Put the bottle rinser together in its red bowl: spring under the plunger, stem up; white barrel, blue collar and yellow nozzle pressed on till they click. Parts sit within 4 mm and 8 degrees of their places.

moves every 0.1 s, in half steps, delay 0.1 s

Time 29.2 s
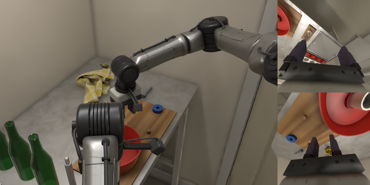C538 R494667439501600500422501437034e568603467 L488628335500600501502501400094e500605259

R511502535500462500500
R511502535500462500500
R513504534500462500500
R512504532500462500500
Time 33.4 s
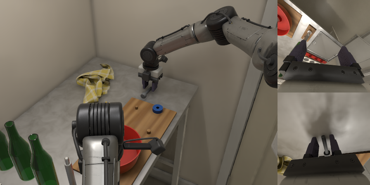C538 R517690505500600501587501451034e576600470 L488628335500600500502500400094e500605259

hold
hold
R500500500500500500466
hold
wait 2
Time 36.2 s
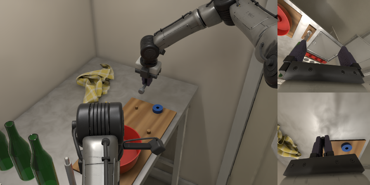C538 R512672491495597522592513464010e581580472 L488628335500600500502500400094e500605259

R480478452531482505500
R481478453531482505500
R482480455531482505500
R481482456531482505500
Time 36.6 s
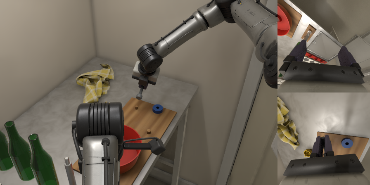C538 R508668482488591541595522479010e581579472 L488628335500600500502500400094e500605259

R481482456531482505500
R482480457532482504500
R483480459532482504500
R483482459531482505500
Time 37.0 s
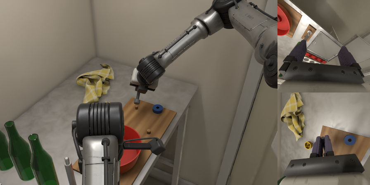C538 R504663471477576561596529501010e579586472 L488628335500600500502500400094e500605259

R482482457531482505500
R482482457534482505500
R482484457534482505500e484542493
R484484456532482504500e482542492
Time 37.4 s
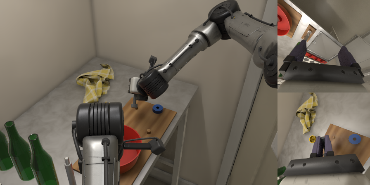C538 R500659461465558573593530521010e576596470 L488627335500600500502500400094e500605259

R482482457531482505500
R485484458531482505500
R485482455532482504500
R482482452532482504500
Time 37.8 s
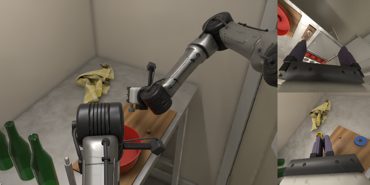C538 R497655452453539579588526540010e573606468 L488628335500600500502500400094e500606259

R481482450531480505500
R483482449531480505500
R481482447534482505500
R479482442534482505500
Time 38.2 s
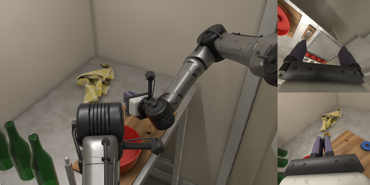C538 R493651440440518578580517558010e569615464 L488628335500600500502500400094e500605259

R476480439531482505500
R475478434531482505500
R472478424531482505500
R470478415528484505500
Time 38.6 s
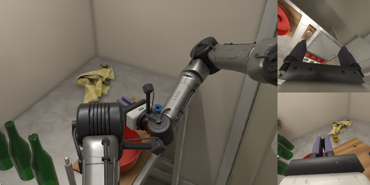C538 R487646425430497571571505570010e562624458 L488628335500600500502500400094e500606259

R471482414518490503500
R475490421e476564447
R486504449e498558457
R496516477e509536477
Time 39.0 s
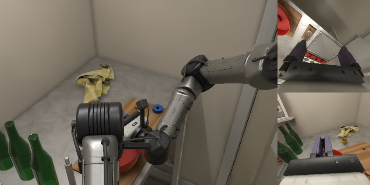C538 R482644409427491568568500573010e557636448 L488627335500600500502500400094e500605259

R499514496501498502500e511520488
R499510498e510514494
Re507508496
hold
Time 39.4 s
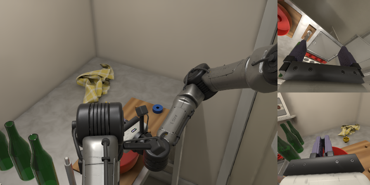C538 R482646408426490567567500574010e559639446 L488628335500600500502500400094e500606259

hold
hold
R503504500497500497500
R504510502496500495500e512508498
R501514502e515516493
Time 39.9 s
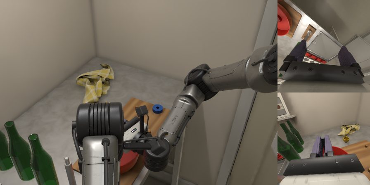C538 R482647408426492567567500574010e560640446 L488628335500600501502500400094e500605259

R500514500e513516491
R500512500
R500508500
hold
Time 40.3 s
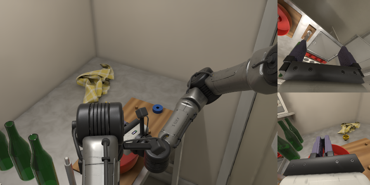C538 R482650408426493567567500574010e562642444 L488627335500600501502501400094e500605259

R500502500
hold
hold
R500504500
R500508500
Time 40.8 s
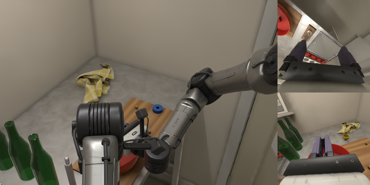C538 R482650408426493567567500574010e562643444 L488628335500600500502500400094e500605259

R500510500
R500512500
R500518500
R503524500
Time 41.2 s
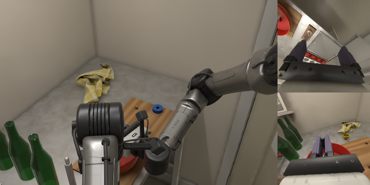C538 R482652409426493567567500574010e562643444 L488628335500600501502500400094e500605259

R503524500
R500522500
R500516500499500498500
R500508500
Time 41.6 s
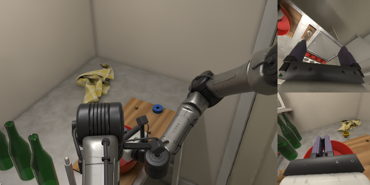C538 R483658409426493567567500574010e563645443 L488628335500600500502500400094e500605259

hold
R500502500
hold
hold
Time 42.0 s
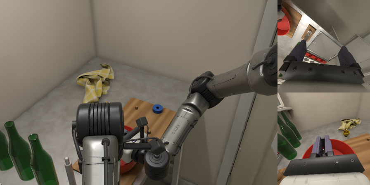C538 R483658409426494567567500574010e564645442 L488628335500600500502500400094e500605259

R500500500500500500518
hold
hold
hold
hold
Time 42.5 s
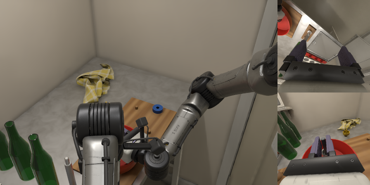C538 R483659409426494567567500574025e564645442 L488628335500600501502500400094e500605259

hold
R502496499
R515484487
R533470471e524520488
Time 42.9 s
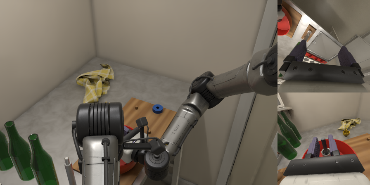C538 R483658408426494567567500574028e564645443 L488628335500600501502501400094e500605259

R549460458e545542472
R557458459499502498532e558550463
R550478497489506496500e567534477
R539502540479510491500e576516493
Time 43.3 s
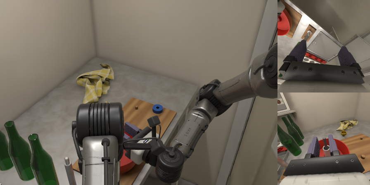C538 R494650401427496568568501573028e575653437 L488628335500600500502500400094e500605259

R532514559473512487500e569504504
R528516558470512486500e550494515
R523516551467512486500
R520514551467514486500
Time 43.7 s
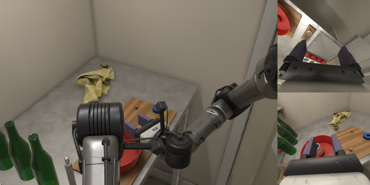C538 R500653413433517572574508566054e587652440 L488628335500600501502501400094e500606259

R519514547467514486500
R518516543469514485500
R518516540467514483500
R520516538466514485500
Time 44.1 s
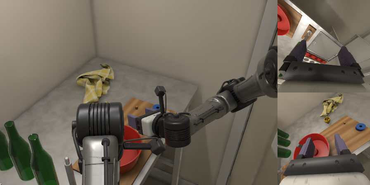C538 R504655422443539572581514557060e590650442 L488628335500600501502501400094e500606259

R518516537467512486500
R517516535469512485500
R516516537469514485500e515488511
R516516537469514485500e513484512
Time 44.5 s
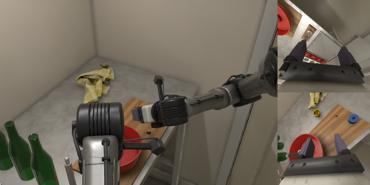C538 R508659430455562564588518545060e595647445 L488628335500600501502501400094e500606259

R517516535467512483500
R519516534466512485500
R519516534467514486500
R519514534469514485500
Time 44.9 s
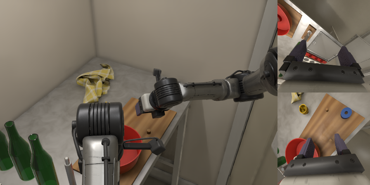C538 R511662438469581549593517531060e598645446 L488628335500600501502501400094e500605259

R517516535469512485500
R517516538469512485500e506492508
R518516540469514485500e506470526
R519516544469514485500e508452540
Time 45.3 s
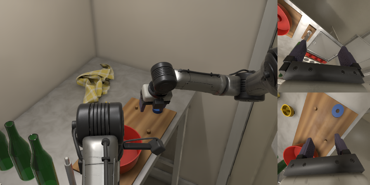C538 R516666447485595528598511517060e601642448 L488628335500600501502500400094e500605259

R522518550467512486500e509454535
R523522554469512485500
R524528561477510488500
R522534566486506493500
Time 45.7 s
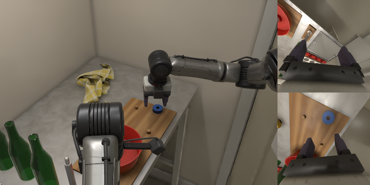C538 R520671458497600505600502506060e603636453 L488627335500600501502501400094e500605259

R516532547
R507526520499500498500
R501518504500500500500
R501510502
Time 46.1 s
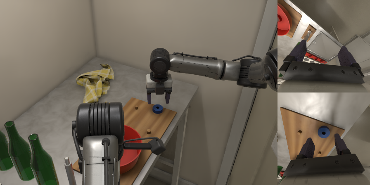C538 R523677467500600501600500504060e604636453 L488628335500600501502501400094e500605259

R501504502
hold
hold
R500512503
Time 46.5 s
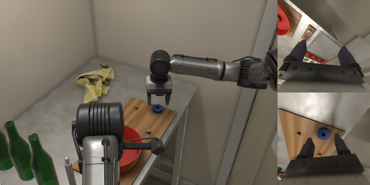C538 R523678467499600501600501504060e604636453 L488628335500600500502500400094e500605259

R501526504
R503534503
R501534502
R500526500
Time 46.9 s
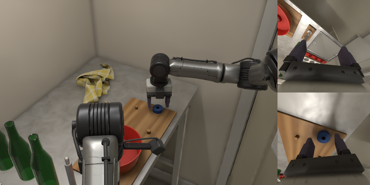C538 R524684468499600501600500504060e604638451 L488628335500600500502500400094e500605259

R500518500
hold
hold
R502500499500500500460
